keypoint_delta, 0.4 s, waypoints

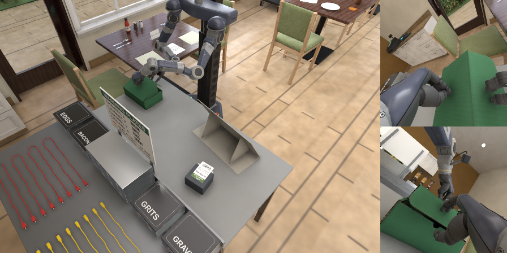R -267 1150 1492, -57 59 -57, -41 -81 -42, 52, tips 15 15 124, 24 78 125, 6 86 124, -10 41 64, -21 39 58. L -358 1120 1399, -7 100 2, 96 7 -26, 0, tips 16 -50 121, 25 -47 124, 6 -46 123, -10 -43 56, -22 -42 51. Base. Camera 2035, 0 75 67, 100 0 0

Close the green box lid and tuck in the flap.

R499493502498497498502505502t500500500i500499500m501493502r500500502l500500501 L500500500504500499495499501t504475484i493514493m498512492r500500500l500500500 B500500500
